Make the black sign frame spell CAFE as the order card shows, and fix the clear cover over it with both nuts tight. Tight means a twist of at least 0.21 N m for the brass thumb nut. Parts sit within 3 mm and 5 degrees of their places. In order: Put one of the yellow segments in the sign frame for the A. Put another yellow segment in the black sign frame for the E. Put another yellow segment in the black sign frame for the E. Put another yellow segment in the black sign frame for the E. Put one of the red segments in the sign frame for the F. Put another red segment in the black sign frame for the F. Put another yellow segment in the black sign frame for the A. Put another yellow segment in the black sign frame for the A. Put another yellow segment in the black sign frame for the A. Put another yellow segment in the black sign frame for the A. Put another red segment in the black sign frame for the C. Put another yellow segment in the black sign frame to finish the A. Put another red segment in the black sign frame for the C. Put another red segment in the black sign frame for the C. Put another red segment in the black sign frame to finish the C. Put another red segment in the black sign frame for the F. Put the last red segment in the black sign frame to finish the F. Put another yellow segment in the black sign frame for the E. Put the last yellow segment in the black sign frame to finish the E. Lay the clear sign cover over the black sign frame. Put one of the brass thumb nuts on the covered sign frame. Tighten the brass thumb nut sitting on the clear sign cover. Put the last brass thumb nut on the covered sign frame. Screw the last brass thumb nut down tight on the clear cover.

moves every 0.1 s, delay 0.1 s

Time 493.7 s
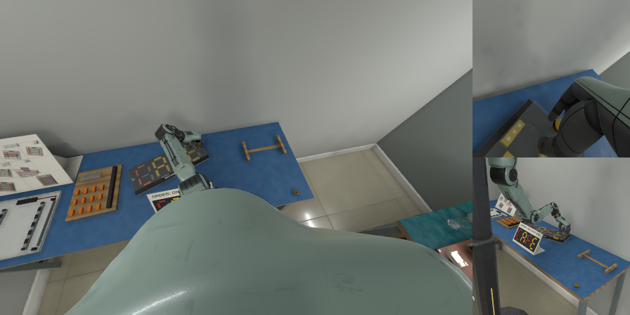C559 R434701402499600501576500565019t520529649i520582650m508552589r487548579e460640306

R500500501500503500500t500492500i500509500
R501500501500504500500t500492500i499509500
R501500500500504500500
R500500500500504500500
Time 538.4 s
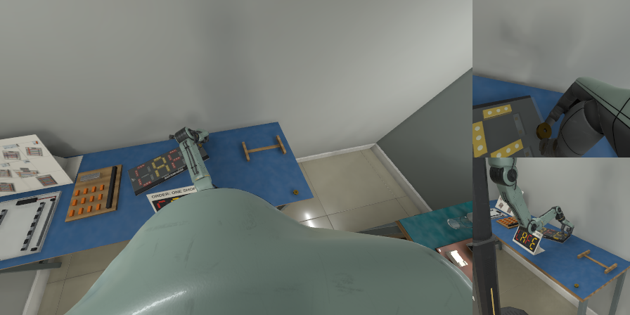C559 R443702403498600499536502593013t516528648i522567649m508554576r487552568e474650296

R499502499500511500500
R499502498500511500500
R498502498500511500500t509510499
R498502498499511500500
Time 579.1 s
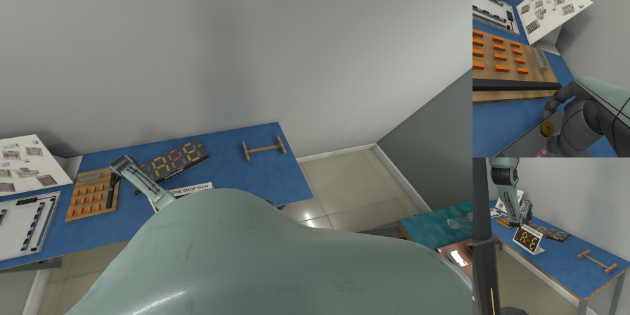C559 R352700345499600500414499552006t502539648i538573650m508554583r487551575e451647284

Rt506509500i496491499
Rt508509499i495491498
Rt508505500i496494498
Rt508504500i496495498
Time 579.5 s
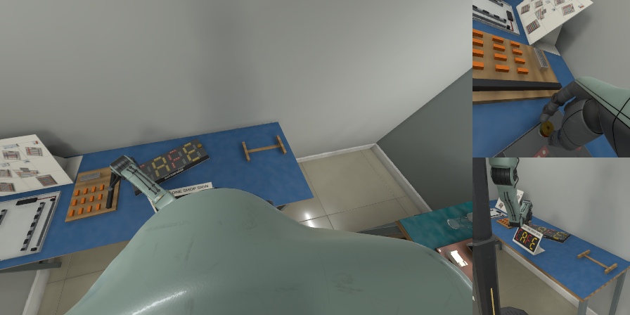C559 R352700345499600500414499552000t504544648i536569650m508554583r487551575e451647284

Rt509503499i494496497
Rt510503499i493496498
Rt512503498i493496497
Rt512505498i493495497
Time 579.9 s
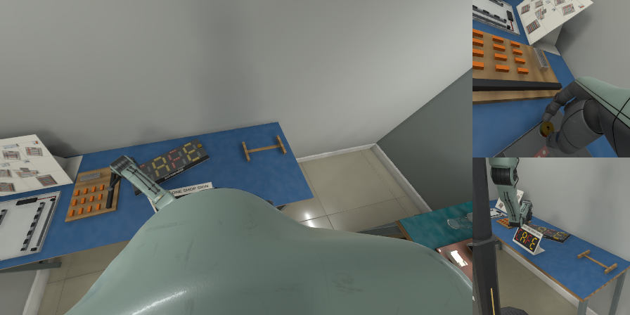C559 R352700345499600500414499552006t509539648i530574650m508554583r487551575e451647284

Rt512506498i493493498
Rt511508498i495492498
Rt509509498
Rt504499500i498501500
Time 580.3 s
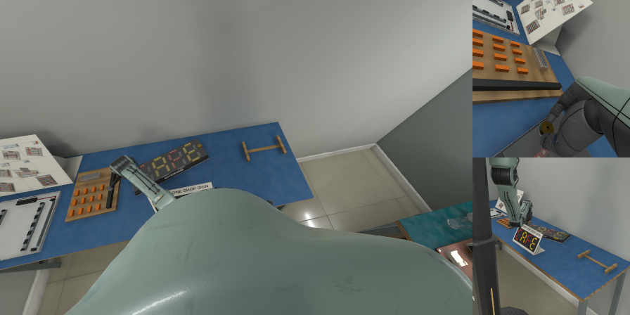C559 R352700345499600500414499552010t518536649i522577650m508554583r487551575e451647284

Rt503496500i499504500
Rt500496499i499504499
Rt494497499i505502499
Rt486502500i512498500
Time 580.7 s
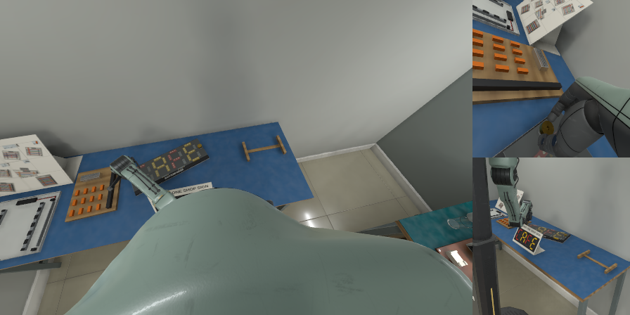C559 R352700345499600500414499552016t521532648i521580650m508554583r487551575e451647284

Rt483507500i516493500
Rt487510500i513491500
Rt496509500i505491500
R500500500t503509500i497491499
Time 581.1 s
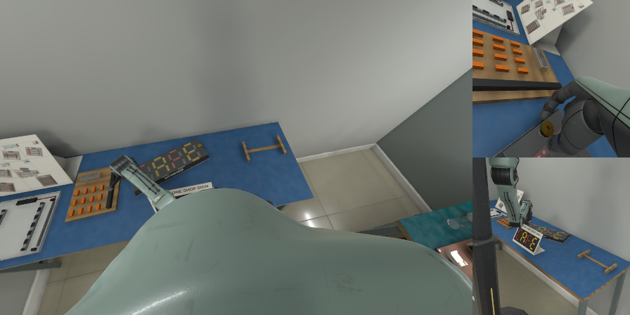C559 R352700345499600500414499552005t502539648i539573650m508554583r487551575e451647284

Rt507509499i494491497
Rt508506500i495494498
Rt508505500
Rt509504499i495495498
Rt510504499i494495498
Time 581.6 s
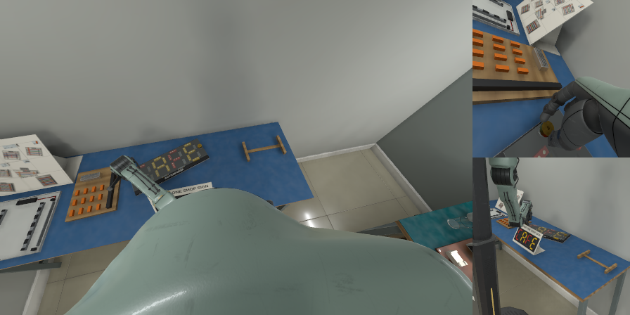C559 R352700345499600500414499552000t505543649i535570650m508554583r487551575e451647284

Rt512503498i493495497
Rt512504498i492495497
Rt513506498i492494497
Rt512508498i493492498
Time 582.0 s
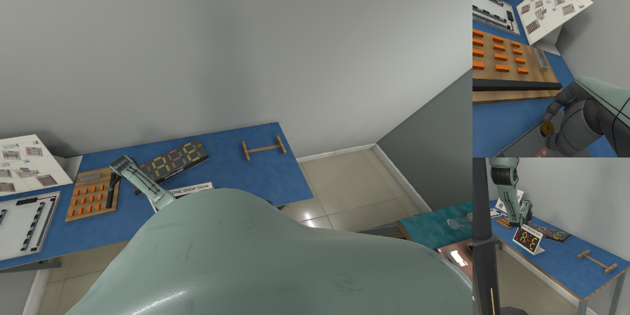C559 R352700345499600500414499552009t512537648i527575650m508554583r487551575e451647284

Rt510509498
Rt505500500i498500500
Rt503497499i500502499
Rt502496499i500503499
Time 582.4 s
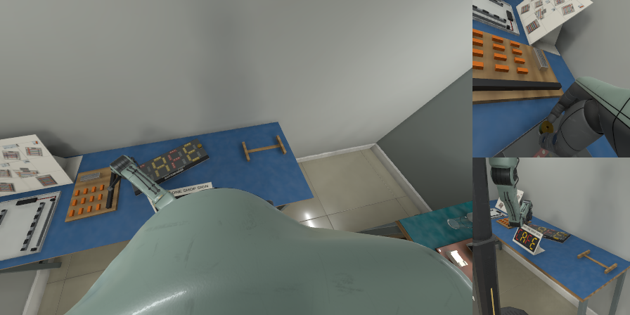C559 R352700345499600500414499552013t520534649i520578651m508554583r487551575e451647284

Rt497497499i503502499
Rt489500500i510499500
Rt483506500i515495500
Rt484509500i515492500
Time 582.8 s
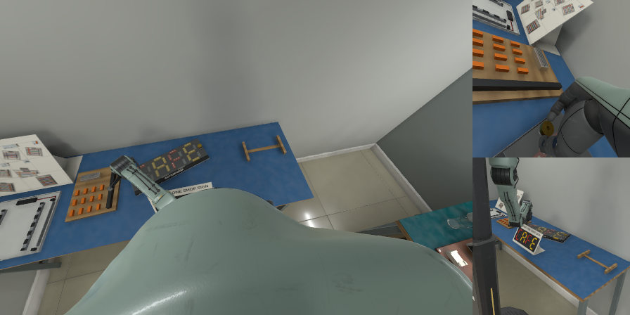C559 R352700345499600500414499552017t517531648i525580650m508554583r487551575e451647284

Rt492509500i508492500
Rt501509500i500491499
Rt506510500i494490498
Rt507509499i494491498
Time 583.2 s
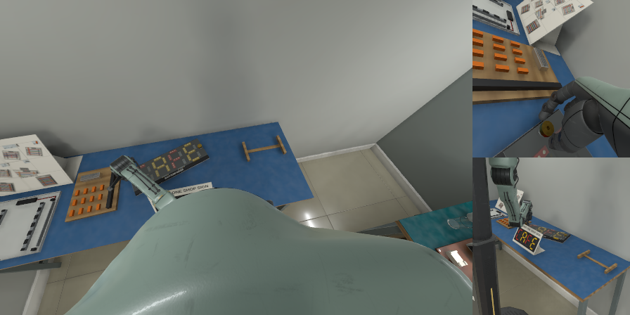C559 R352700345499600500414499552002t503542648i538570650m508554583r487551575e451647284

Rt508505500i495495499
Rt509504499i495495498
Rt510504499i494496497
Rt511504498i494496497
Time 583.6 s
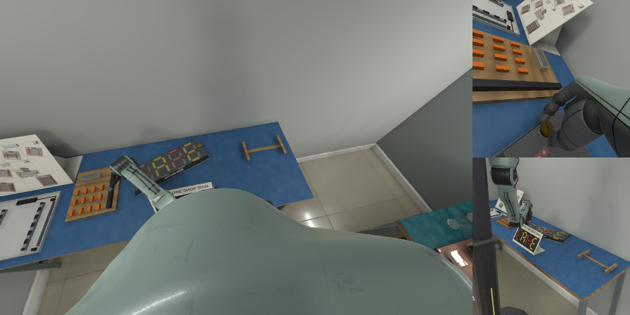C559 R352700345499600500414499552002t505542649i534570651m508554583r487551575e451647284

Rt511505498i493495497
Rt512506498i493494498
Rt511507498i493493498
Rt510508498
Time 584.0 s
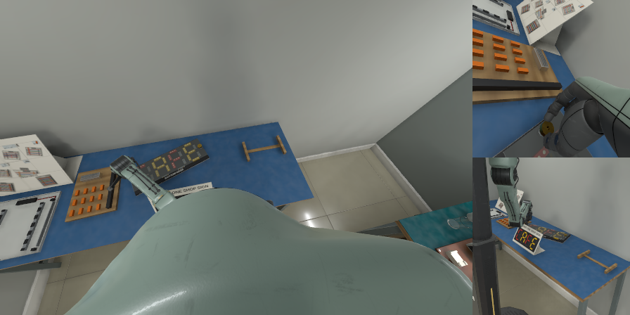C559 R352700345499600500414499552008t514537648i526575650m508554583r487551575e451647284

hold
Rt503498500i499502500
Rt501495500i499504500
Rt499495499i500504499
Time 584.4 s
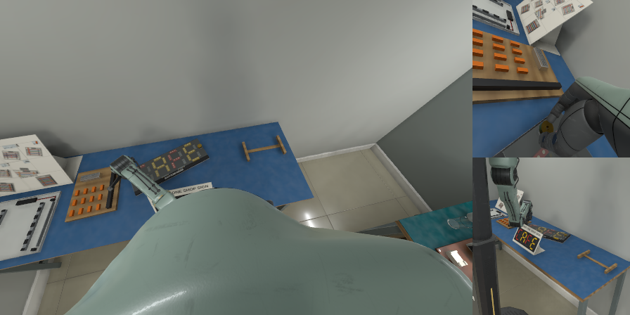C559 R352700345499600500414499552012t521535649i521578650m508554583r487551575e451647283

Rt492498499i507502499
Rt485503500i514497500
Rt483508500i516493500
Rt488509500i510491500
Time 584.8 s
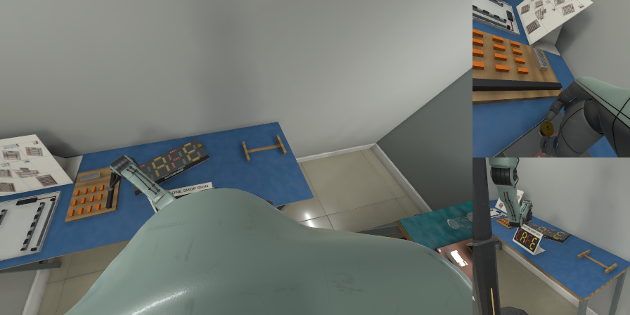C559 R352700345499600500414499552016t513532648i528580650m508554583r487551575e451647284

Rt497509500i502491500
Rt505510500i497491499
Rt508510499i495491498
Rt508505500i496494498
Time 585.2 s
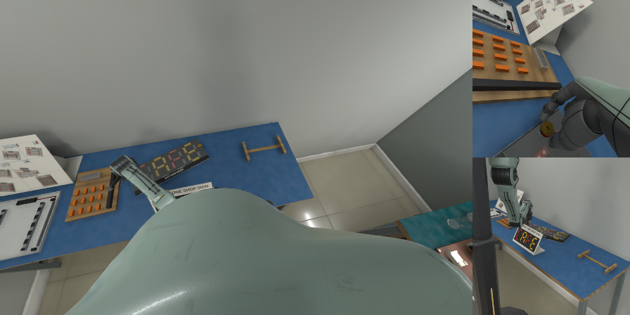C559 R352700345499600500414499552000t503543648i537569650m508554583r487551575e451647284

Rt508504499i495495498
Rt509503499i495495498
Rt510503499i494496498
Rt511504498i493496497
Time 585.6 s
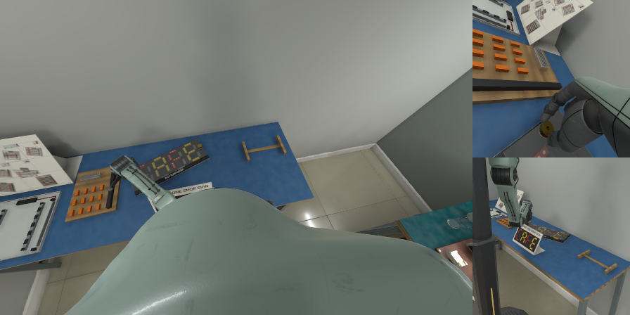C559 R352700345499600500414499552002t506542648i534571650m508554583r487551575e451647284

Rt512505498i492495497
Rt513506498i493494497
Rt512508498i494492498
Rt510509498
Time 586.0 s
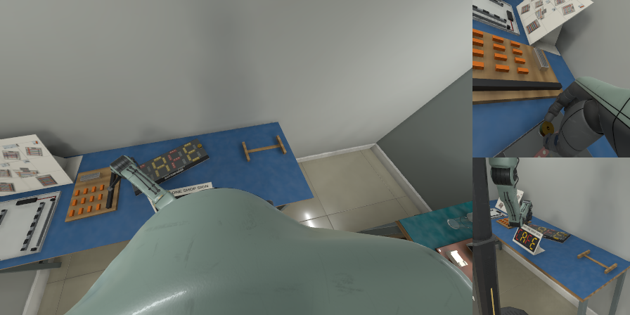C559 R352700345499600500414499552010t514537648i525576650m508554583r487551575e451647284

Rt505499500i498500500
Rt502496500i499503500
R500501500t500495499i499504499
Rt495497499i504502499
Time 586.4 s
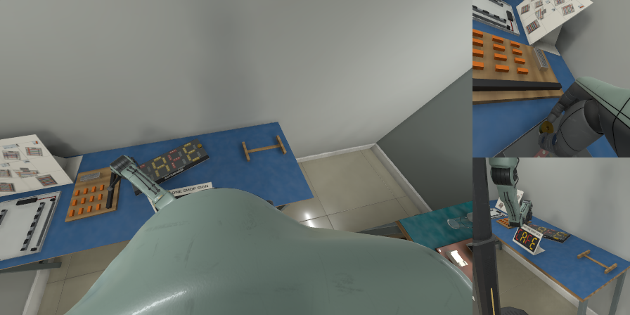C559 R352700345499600500414499552013t521534649i521578651m508554583r487551575e451647284

Rt487501500i511499500
Rt483507500i516494500
Rt485509500i514492500
Rt494509500i506492499
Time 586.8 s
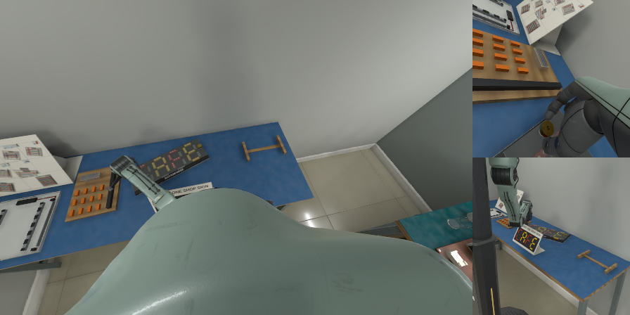C559 R352700345499600500414499552011t506535648i535577650m508554583r487551575e451647284

Rt502509500i498491499
Rt507510499i494490498
Rt509506500
Ri496494498
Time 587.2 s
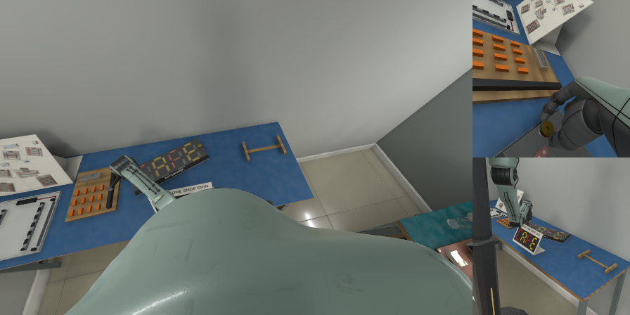C559 R352700345499600500414499552000t504543648i536570650m508554583r487551575e451647284

Rt509504500i496494498
Rt510504499i494495498
Rt512504498i493496497
Rt513505498i492495497
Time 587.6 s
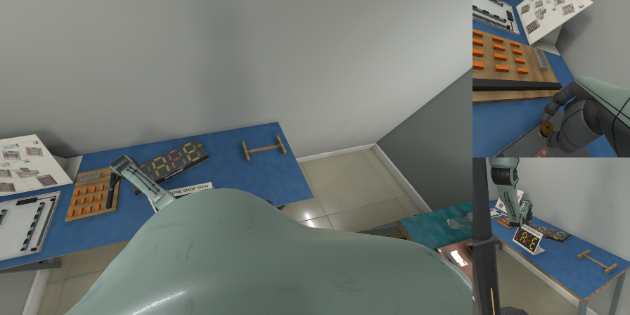C559 R352700345499600500414499552005t508539648i531573650m508554583r487551575e451647284

Rt513506498i493494497
Rt512507498i493492498
Rt511509498i496491498
Rt506500500i497499500
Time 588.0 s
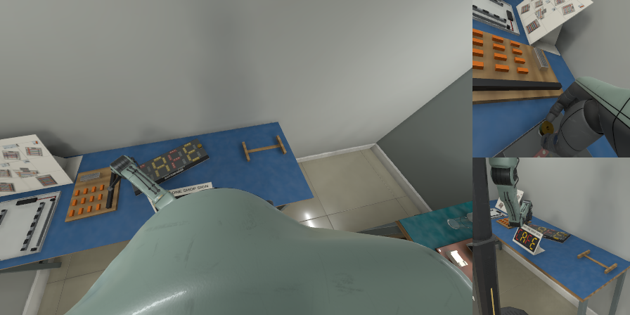C559 R352700345499600500414499552011t519536649i521577651m508554583r487551575e451647284

Rt503498499i499502499
Rt501496499i499504499
Rt498497499i502503499
Rt490499500i508500500
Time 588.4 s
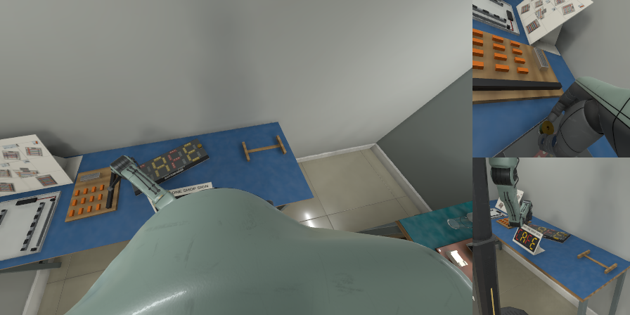C559 R352700345499600500414499552015t521533648i520580650m508554583r487551575e451647284

Rt484504500i515496500
Rt483509500i515492500
Rt490510500i509491500
Rt499509500i501491499
